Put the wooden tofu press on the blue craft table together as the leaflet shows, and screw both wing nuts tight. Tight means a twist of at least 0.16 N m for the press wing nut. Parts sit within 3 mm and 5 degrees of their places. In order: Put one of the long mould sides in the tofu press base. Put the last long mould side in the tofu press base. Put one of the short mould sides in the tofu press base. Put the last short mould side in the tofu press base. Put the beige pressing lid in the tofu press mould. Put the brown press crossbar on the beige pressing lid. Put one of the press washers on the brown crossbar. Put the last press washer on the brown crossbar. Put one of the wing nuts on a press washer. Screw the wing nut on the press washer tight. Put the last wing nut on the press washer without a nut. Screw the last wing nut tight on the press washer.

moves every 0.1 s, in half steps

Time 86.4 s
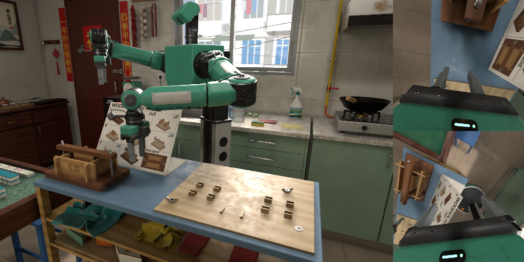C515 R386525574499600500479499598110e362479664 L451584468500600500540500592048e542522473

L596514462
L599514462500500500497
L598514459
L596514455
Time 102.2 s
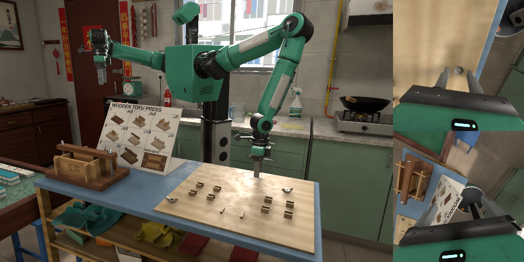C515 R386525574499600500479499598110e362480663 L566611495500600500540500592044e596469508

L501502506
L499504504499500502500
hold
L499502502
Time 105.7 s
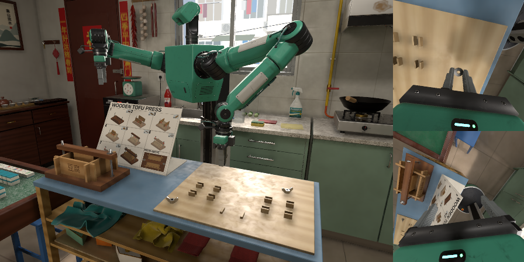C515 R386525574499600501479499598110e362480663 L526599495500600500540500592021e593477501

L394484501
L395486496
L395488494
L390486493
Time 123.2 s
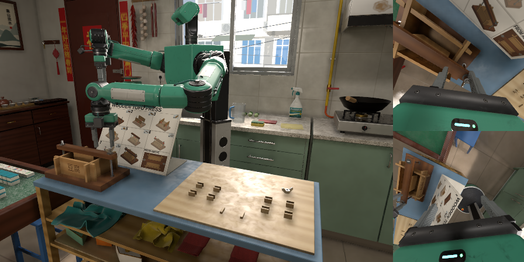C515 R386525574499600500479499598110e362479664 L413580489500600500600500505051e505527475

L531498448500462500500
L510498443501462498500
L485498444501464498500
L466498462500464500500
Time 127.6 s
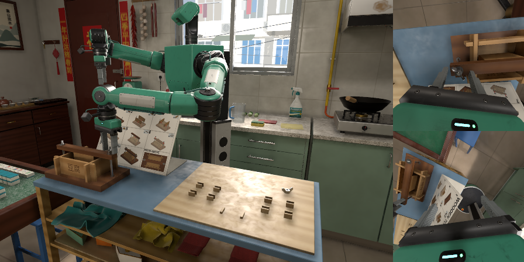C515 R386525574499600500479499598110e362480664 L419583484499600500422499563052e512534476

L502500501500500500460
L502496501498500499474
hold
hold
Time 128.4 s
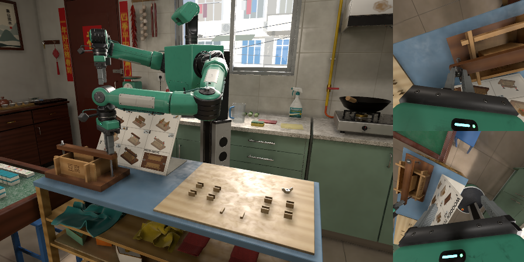C515 R386525574499600500479499598110e362479664 L419583484500600500443500582016e512533476

L500496503500594500500
L500496503500594500500
L500496503500592500500
L500496503500592500500
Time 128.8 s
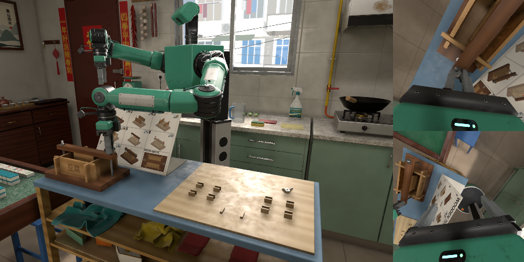C515 R386525574499600500479499598110e362480663 L419583484500600500509500600016e512531475

L500496503502590501500
L500496503502570501500
L500496503500550500500
L500496503500536500500
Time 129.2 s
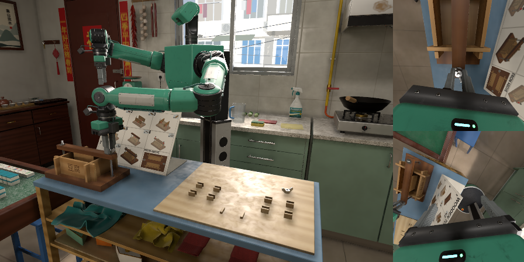C515 R386525574499600500479499598110e362480664 L419583484500600501557500582017e512529475

L500496503500530500500
L500496503500522500500
L500498503500500500500
hold
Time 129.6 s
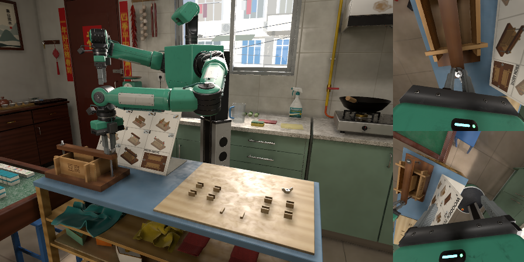C515 R386525574499600500479499598110e362480664 L419583484500600501566499575017e512529475

hold
hold
hold
L500498503500500500535
hold
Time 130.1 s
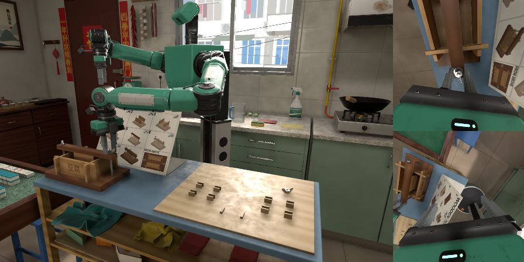C515 R386525574499600500479499598110e362480663 L419583484500600501565499576035e512529475

hold
hold
hold
L502486504
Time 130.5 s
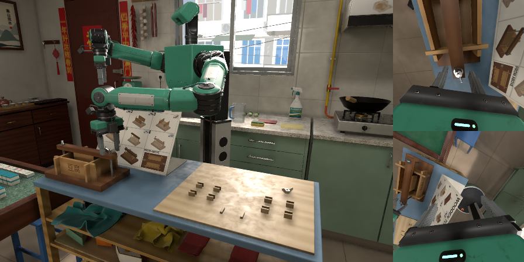C515 R386525574499600500479499598110e362480664 L419583484500600501565499576052e512529475

L503470502
L531470496500496500500
L568482486500490500500
L594498478500484500500
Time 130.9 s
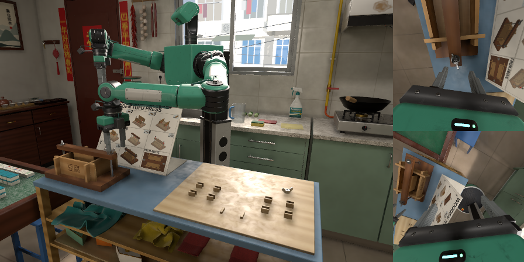C515 R385525574499600500479499598110e362480664 L428579482500600501562500579052e519527473

L603510472500484500503
L606516472500484500500
L605514474500484500495
L605514476500484500500
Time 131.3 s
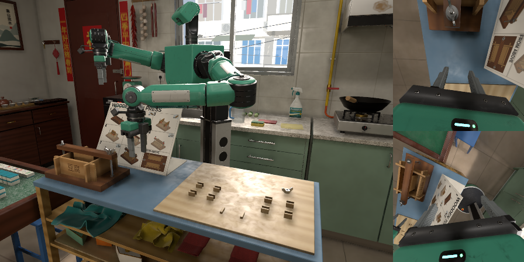C515 R386525574499600500479499598110e362480664 L451582475499600501551500586050e541522474

L607516480500484500500
L608516479498484499500
L608514476500484497500
L607514478501484498500
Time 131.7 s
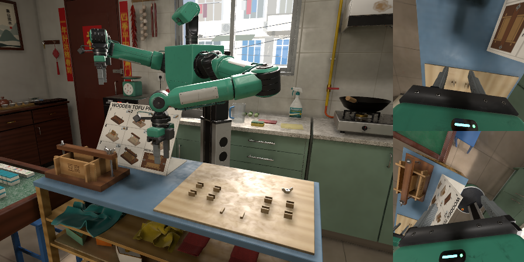C515 R386525574499600500479499598110e362480664 L474586469500600500541500591050e562513478

L607514480500484500503
L606514485500484500500
L608516489500484500500
L611518488500484500495
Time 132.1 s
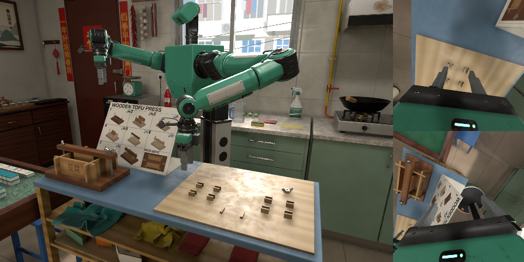C515 R386525574499600500479499598110e362480664 L497590465499600500529500596053e579500486

L612518487500482500494
L611516488500482500500e544450541
L611512496500484500500e545454544
L614510501500484500500
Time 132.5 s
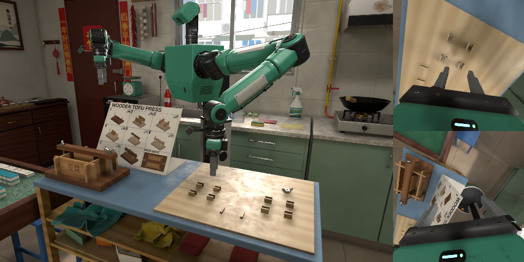C515 R386525574499600500479499598110e362480664 L521594463499600500517500599047e590488495

L618510503500484500500
L615512504498484499500
L609514502498484499503
L610516500500484500500
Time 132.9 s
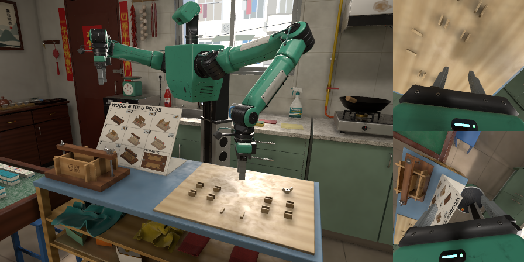C515 R386525574499600500479499598110e362480664 L546597462499600500505500600050e596477504

L613514500500484500495e519480532
L613514500500484500500e518488529
L610516503501484498500e516494525
L608516503500484497500
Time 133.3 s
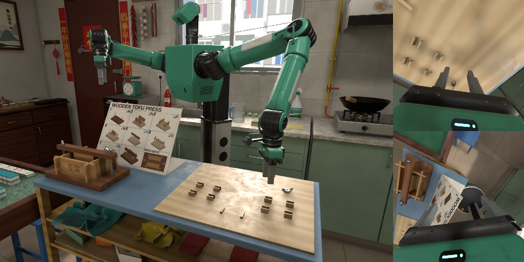C515 R386525574499600500479499598110e362480664 L570601462500600500493500600045e601474511

L604516505498484499500
L582512507500488500500
L558506506500492500500
L532502504500496500503
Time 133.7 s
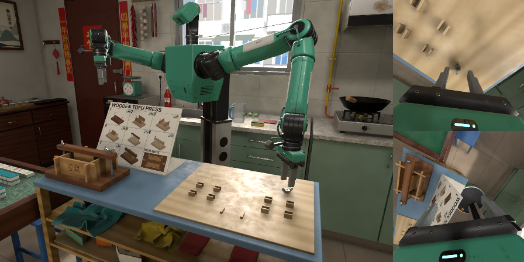C515 R386525574499600500479499598110e362480664 L586604462500600500485500599046e603474515

hold
L499498502498500499496
hold
L500498503500500500500
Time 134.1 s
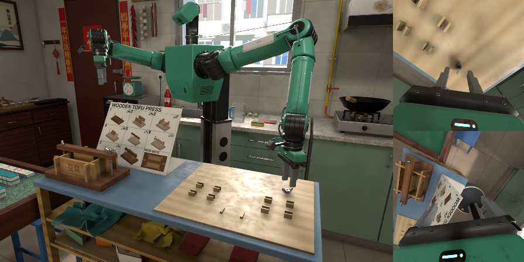C515 R386525574499600500479499598110e362480664 L586604462500600500484500599044e604474515

hold
hold
hold
L497506500
L496516499
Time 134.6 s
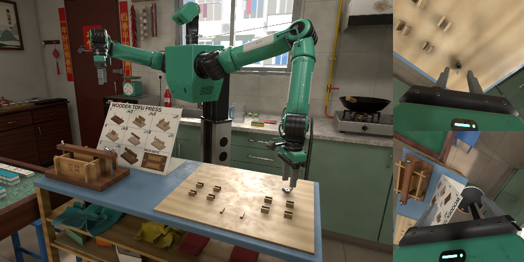C515 R386525574499600500479499598110e362480664 L586605462500600500484500599044e603474514

L498528499500498500500
L502536501
L500530503e496522485
L499518504
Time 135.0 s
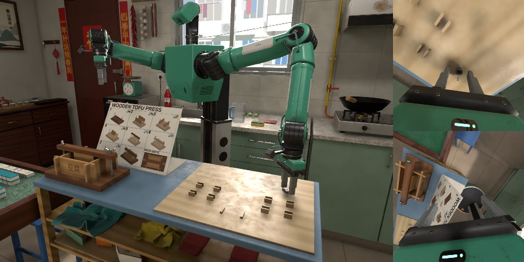C515 R386525574499600500479499598110e362480664 L586612462500600500483500599044e602479511

hold
L502500504
hold
L500498503500500500460
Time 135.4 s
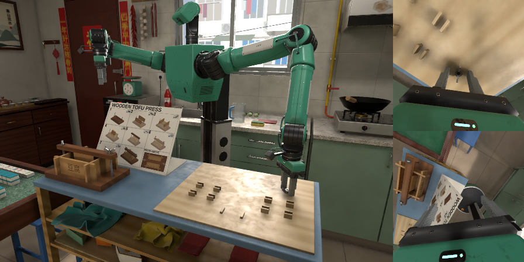C515 R386525574499600500479499598110e362480664 L586613462500600500483500599044e602479510

L500498503500500500460
L502498501498500499468
hold
L500494503
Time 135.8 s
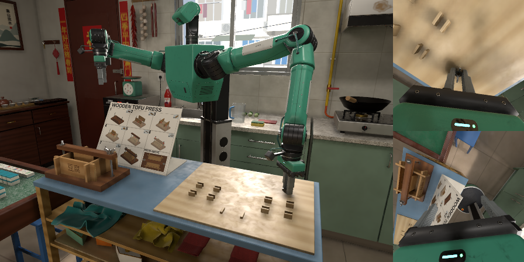C515 R386525574499600500479499598110e362480664 L586613462500600500483500599017e602479510

L500480503
L496464502
L464456508
L429456514
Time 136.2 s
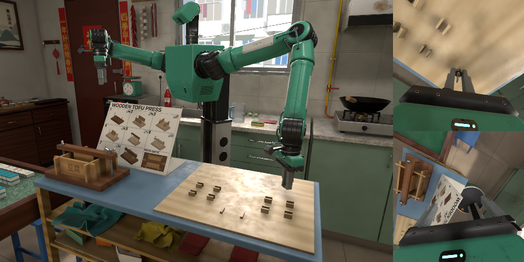C515 R386525574499600500479499598110e362480664 L583607462500600499483501599017e602475512

L406466519e488480493
L396478522
L393482522
L395482524
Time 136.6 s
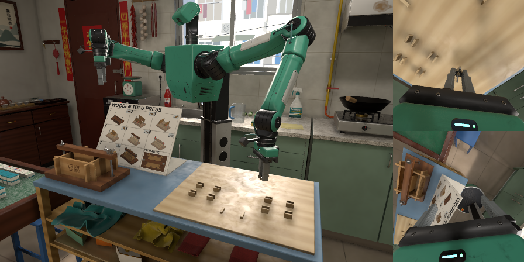C515 R386525574499600501479499598110e362480664 L561601466501600500483501599017e598472509

L395484526
L394484528
L394484528e487534470
L396486529
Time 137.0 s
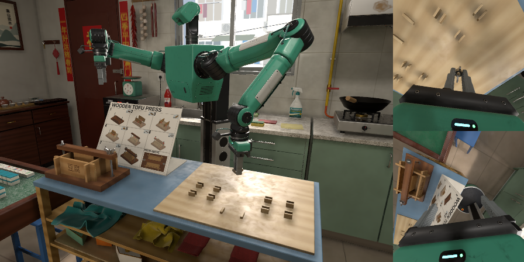C515 R386525574499600500479499598110e362480664 L538598472501600500483500599017e595476503

L395486526
L395484524
L393484520
L393484520
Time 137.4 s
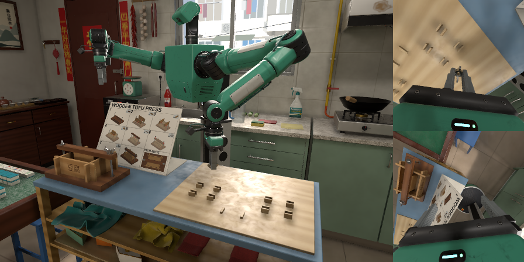C515 R386525574499600500479499598110e362480663 L515595477501600500483501599017e589486495

L394484521
L396484522
L394482525
L391482526
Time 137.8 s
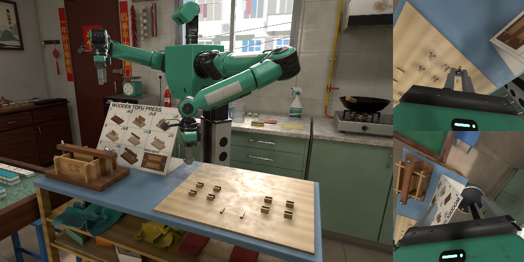C515 R386525574499600500479499598110e362480664 L492592482501600500483500599017e578501485

L392484524
L393484522
L395486524
L392488527e397558470
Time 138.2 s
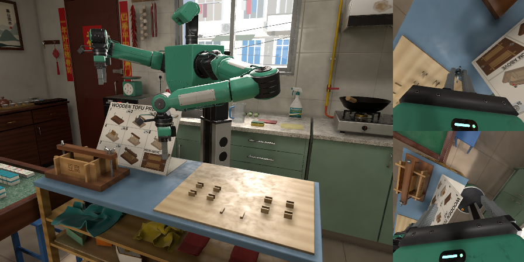C515 R386525574499600501479499598110e362479664 L469589486501600500483500599017e560517477

L392486527499502502500e392552477
L392480524e392548484
L395482524e390542490
L394482521
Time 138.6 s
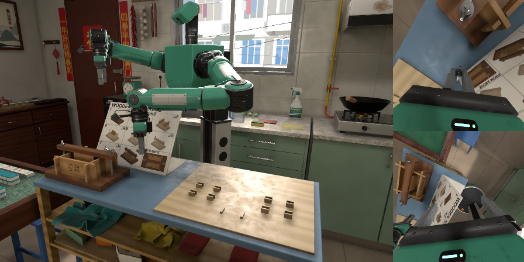C515 R386525574499600500479499598110e362480664 L445586491500600500484500599017e537527474

L397482520
L397480520
L397480520
L395482524
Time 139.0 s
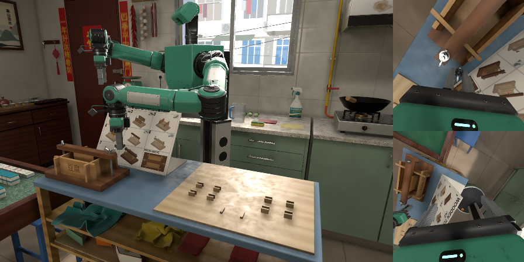C515 R386525574499600501479499598110e362480663 L423582495500600500484500599017e513532475

L395482526
L397482528
L395482526
L395484526
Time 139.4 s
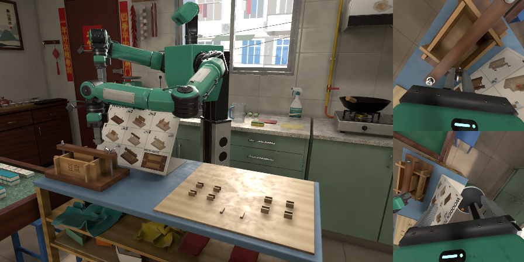C515 R386525574499600500479499598110e362479663 L400579501501600500484500599017e490532481

L395486526
L394488528
L395488526
L398488526
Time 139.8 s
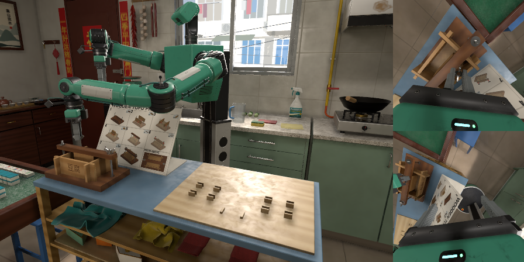C515 R386525574499600500479499598110e362479664 L377577507501600500484500599017e468529493

L404486521
L418486516
L450498507
L482510501
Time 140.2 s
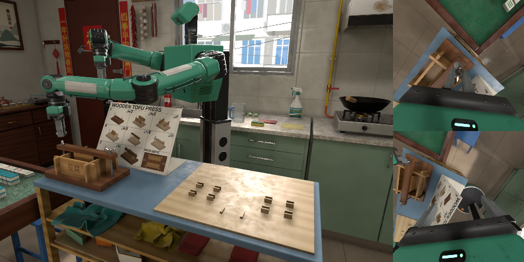C515 R385525574499600500479500598110e362479664 L359575511501600500484501599017e452524505

L500512497
hold
L503500500
hold
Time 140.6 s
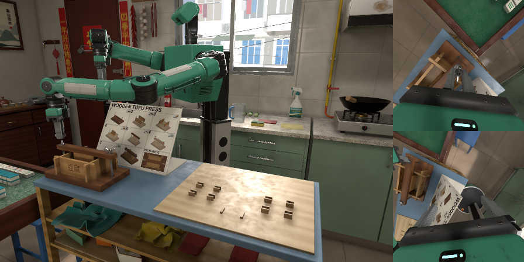C515 R386525574499600500479499598110e363479664 L359577510500600499484501599017e452525506

hold
L504504501
L507510500502500501500
L507510500
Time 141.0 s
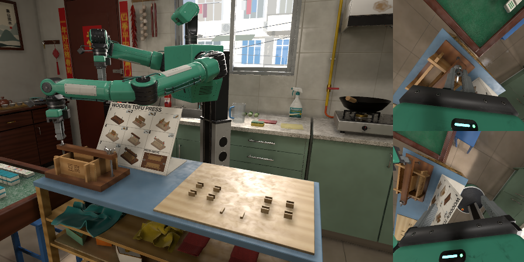C515 R385525574499600500479500598110e363479664 L359578510500600500484500599017e453526506

L504506501
L503506502
L502510501
L500512500
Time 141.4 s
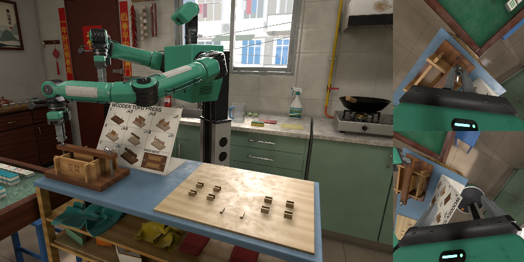C515 R386525574499600500479500598110e362479664 L359581510500600500484500599017e453527506

L500508500500502500500
L500504500500512500500
L500502500500524500500
L500498500499548502500
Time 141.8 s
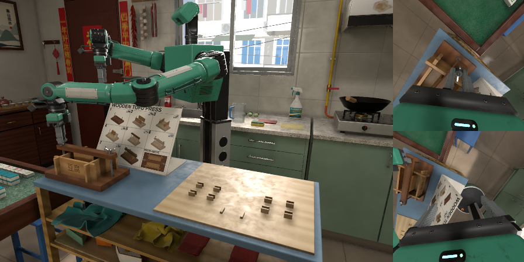C515 R386525574499600500479499598110e362480664 L359582510500600500490500600017e452527506

L500498500499572502500
L500498500500592500500
L502496501500604500500
L502498501502610501500
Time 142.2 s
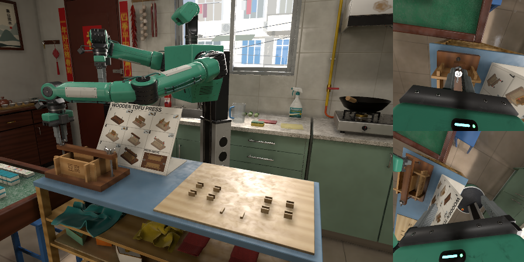C515 R386525574499600500479499598110e362480664 L359582510501600500545500589017e452525506

L502498501502610501500
L502498501499610502500
L502498501500610500500
L502498501500604500500
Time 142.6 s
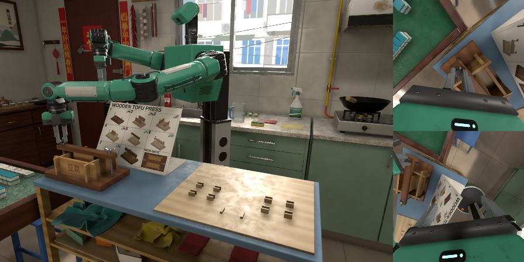C515 R386525574499600500479499598110e362480664 L359582510501600500598499518017e453523505

L499498502500594500500
L499498502500558500500
L499496502500522503500
hold
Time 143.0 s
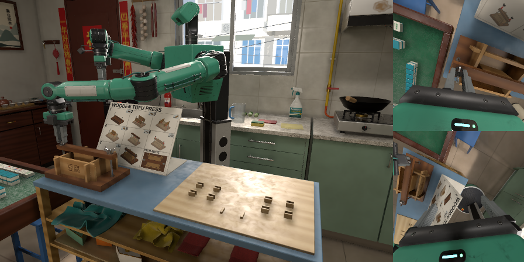C515 R386525574499600500479499598110e362480664 L359582510500600500596500473017e452522505

hold
L502498501500500500500
hold
hold
hold
L502498501500500500500
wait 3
L502498501500498500535
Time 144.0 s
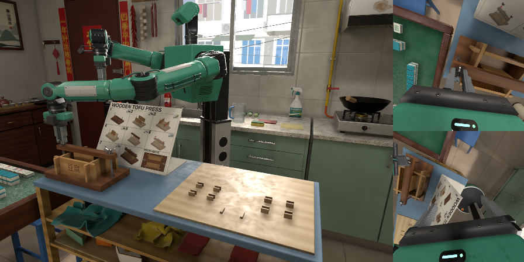C515 R386525574499600500479500598110e362479664 L359582510501600500596500472017e453522505

hold
hold
L503498502500500500500
hold
L498490503499498502500
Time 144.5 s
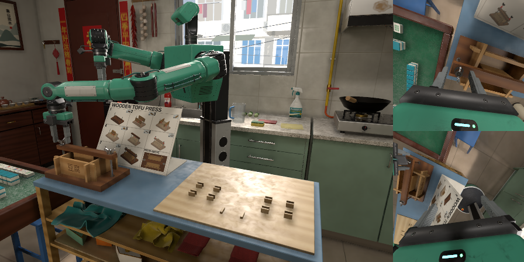C515 R386525574499600500479499598110e362479664 L359582510501600500596500472052e452522505

L485480506
L478480493499490502500
L475490466500474500500
L465496464500466500500
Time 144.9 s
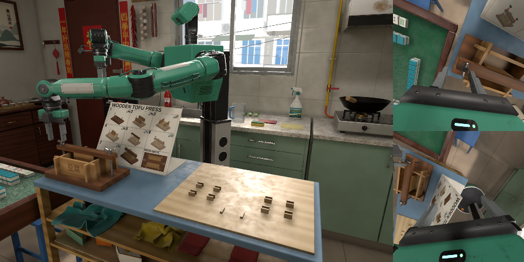C515 R386525574499600500479500598110e362479664 L354579508500600500598500482052e448520509

L453498482500464500500
L460496510499464502500
L476494532498462503500
L497496540499462502500
